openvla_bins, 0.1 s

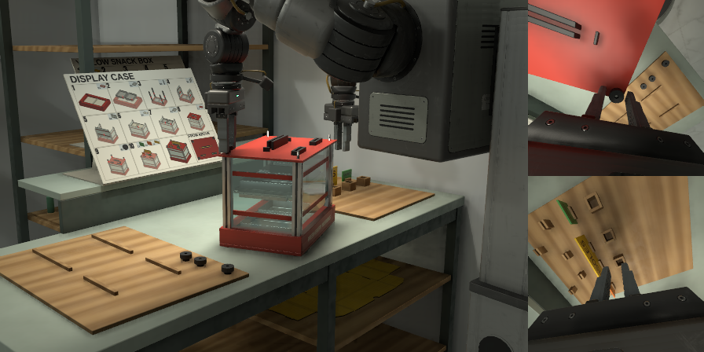R 227 -86 1781, 0 98 22, 62 17 -76, 20. L -79 -66 1324, 0 98 22, -27 21 -94, 35. Base. Camera 454, 0 -98 -22

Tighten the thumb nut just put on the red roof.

128 128 128 128 128 128 47 128 128 128 128 91 120 81 128 128 128
